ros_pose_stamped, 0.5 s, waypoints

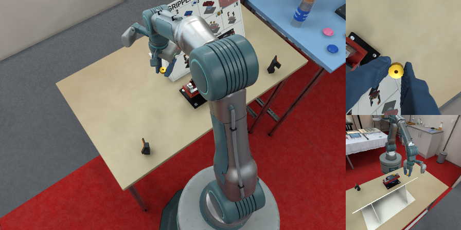R 561 39 139, 1 1 -100, 76 65 1, 24. Base. Camera -38 216 991, 42 -16 -89, -36 -93 0
pose: {position: {x: 0.5607, y: 0.0390, z: 0.1394}, orientation: {x: 0.420, y: 0.907, z: 0.007, w: 0.002}}
gripper: {position: 0.0241}
base: {forward: 0.0000, left: 0.0000, turn_left: 0.000}

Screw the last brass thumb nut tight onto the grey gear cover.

pose: {position: {x: 0.5212, y: -0.0940, z: 0.1370}, orientation: {x: 0.422, y: 0.907, z: 0.002, w: 0.003}}
gripper: {position: 0.0002}
base: {forward: 0.0001, left: 0.0000, turn_left: 0.000}
